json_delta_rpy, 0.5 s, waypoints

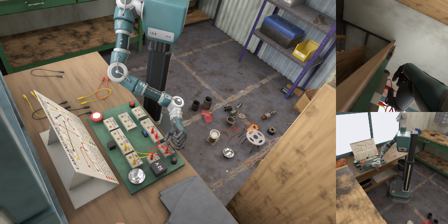R 556 195 840, 88 -39 -27, 42 91 5, 10, tips 17 30 106, 18 65 107, 7 44 74, -10 41 65, -21 39 60. Base. Camera 1211 182 1791, -67 -3 -74, -19 97 14

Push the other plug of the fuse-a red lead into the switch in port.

{"arm": {"position": {"x": 4.3, "y": -1.2, "z": 0.0}, "rotation": {"roll": 0.5, "pitch": 0.4, "yaw": 0.0}, "thumb": {"thumb_x": 0.1, "thumb_y": 0.0, "thumb_z": 0.0}, "index": {"index_x": -0.1, "index_y": 0.2, "index_z": 0.9}, "middle": {"middle_x": 0.0, "middle_y": 0.2, "middle_z": -0.5}, "ring": {"ring_x": 0.0, "ring_y": 0.1, "ring_z": -0.7}, "little": {"little_x": 0.3, "little_y": 0.0, "little_z": -0.1}}, "base": {"forward": -0.2, "left": -0.2, "turn_left": 0.0}}
